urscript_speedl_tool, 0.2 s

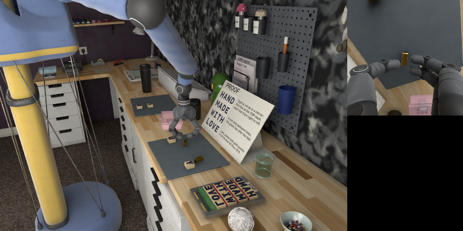R 31 665 1201, 0 100 0, -99 0 11, 21, tips 0 -23 159, 15 21 160, -15 21 160. Base. Camera 1460, -2 41 91, 100 4 0

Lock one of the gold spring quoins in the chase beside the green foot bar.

speedl(in_tool([0.000, 0.001, 0.006, 0.00, 0.00, 0.00]), a=5)
rq_move(220)
set_thumb([0.000, 0.000, 0.000])
set_index([0.000, 0.000, 0.000])
set_middle([0.000, 0.000, 0.000])
set_base([0.000, 0.000, 0.00])
